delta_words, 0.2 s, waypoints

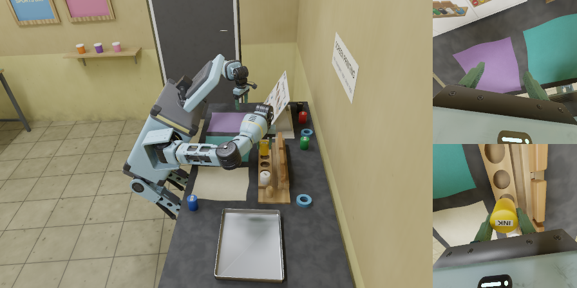R 164 966 1305, 0 100 -1, 99 0 -12, 48. L 78 932 1709, 0 100 0, -60 0 -80, 84. Base. Camera 1112, -5 58 81, 100 9 0

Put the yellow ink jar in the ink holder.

R up 1 close 10 L right 0 tipaway 0 B498563500
